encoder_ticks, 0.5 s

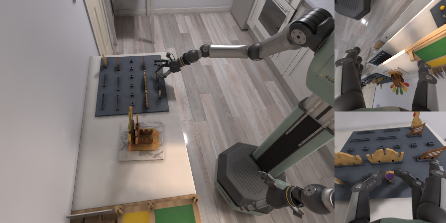R joints -22 31 42 80 -26 -10 125, 433 -741 72, 78 -37 -50, -43 -90 1, 18, tips 0 -20 145, 23 89 139, 0 16 147, -23 91 138. L joints 94 43 -110 112 -48 0 -9, 504 83 184, 10 -41 -91, 97 24 0, 126, tips 0 76 145, 23 -74 147, 0 -74 147, -23 -74 147. Torso joints 830. Base. Camera 909 57 954, -34 -48 -81, -85 53 4
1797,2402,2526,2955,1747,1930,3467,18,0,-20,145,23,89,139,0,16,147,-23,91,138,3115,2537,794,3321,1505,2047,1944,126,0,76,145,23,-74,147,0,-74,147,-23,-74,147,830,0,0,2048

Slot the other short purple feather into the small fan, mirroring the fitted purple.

1794,2403,2530,2963,1743,1925,3471,3,0,-15,144,23,85,142,0,9,144,-23,85,142,3115,2538,794,3321,1505,2047,1944,126,0,76,145,23,-74,147,0,-74,147,-23,-74,147,830,0,0,2048
